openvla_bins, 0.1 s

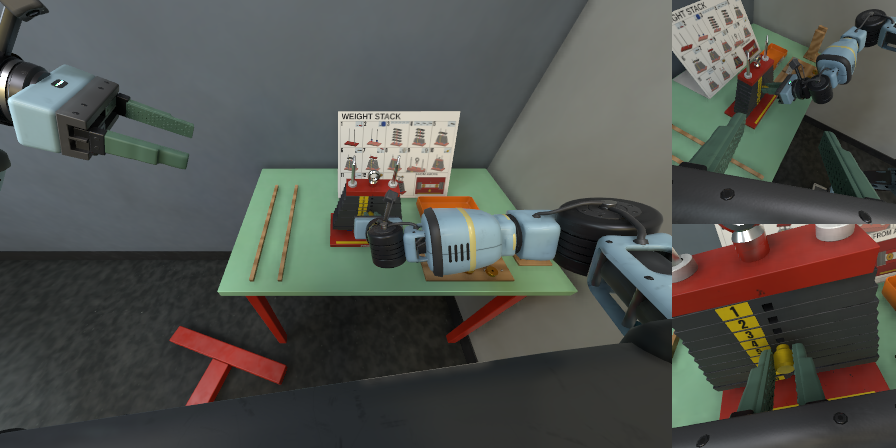R 101 -22 643, -1 -31 95, 100 0 1, 18. L -212 -111 305, 80 16 58, 31 72 -62, 74. Base. Head -7 49. Camera 588, 0 -66 -75

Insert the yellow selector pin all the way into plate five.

128 128 128 128 128 128 78 128 128 128 128 128 128 171 128 128 128 128 128
